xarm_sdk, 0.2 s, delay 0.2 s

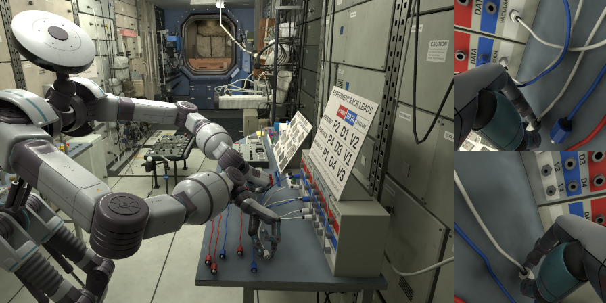R 824 -192 30, 3 -65 -76, 100 4 0, 2, tips 21 42 153, 29 75 156, 9 54 88. L 820 257 30, 2 64 -77, -100 5 1, 7, tips 21 -36 154, 24 -72 156, 9 -55 93. Base. Camera 746 -1047 653, -5 95 -32, 100 5 -1
right.set_servo_cartesian([824.4, -192.1, 29.7, -179.9, 40.4, 92.4])
right.set_gripper_position(13)
right.move_thumb(21.3, 42.5, 152.7)
right.move_index(29.2, 74.8, 156.5)
right.move_middle(9.0, 54.4, 88.0)
left.set_servo_cartesian([819.8, 256.7, 30.0, 179.3, 39.7, -93.0])
left.set_gripper_position(49)
left.move_thumb(20.7, -36.4, 153.6)
left.move_index(24.2, -72.4, 156.4)
left.move_middle(8.9, -54.8, 92.6)
base.move(0.0, 0.0, 0.0)

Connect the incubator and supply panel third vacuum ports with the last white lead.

right.set_servo_cartesian([774.7, -187.8, 74.7, -179.6, 40.1, 102.5])
right.set_gripper_position(0)
right.move_thumb(26.7, 57.4, 148.2)
right.move_index(25.9, 58.1, 150.1)
right.move_middle(9.0, 54.5, 81.1)
left.set_servo_cartesian([770.9, 229.8, 75.4, 179.5, 39.7, -103.2])
left.set_gripper_position(0)
left.move_thumb(22.7, -57.4, 147.6)
left.move_index(27.0, -51.6, 147.8)
left.move_middle(8.9, -54.2, 87.4)
